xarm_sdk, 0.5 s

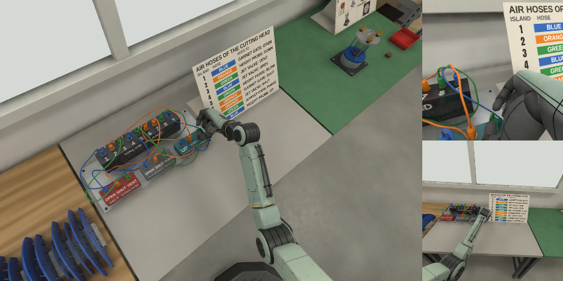R 813 -91 77, 27 51 -82, 88 -47 0, 11, tips 22 34 129, 23 78 130, 8 52 89, -13 48 80. Base. Camera 384 187 948, 36 -30 -88, -52 -85 7
arm.set_servo_cartesian([813.1, -90.5, 76.7, -179.8, -35.2, 61.6])
arm.set_gripper_position(84)
arm.move_thumb(22.4, 34.5, 128.6)
arm.move_index(23.3, 77.7, 130.3)
arm.move_middle(7.9, 52.3, 89.3)
arm.move_ring(-13.4, 48.4, 79.6)
base.move(0.0, 0.0, 0.0)

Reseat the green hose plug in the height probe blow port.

arm.set_servo_cartesian([814.0, -90.7, 74.3, -179.9, -35.0, 61.6])
arm.set_gripper_position(31)
arm.move_thumb(22.4, 39.0, 128.6)
arm.move_index(24.1, 71.5, 130.4)
arm.move_middle(8.0, 52.4, 89.0)
arm.move_ring(-13.4, 48.6, 79.2)
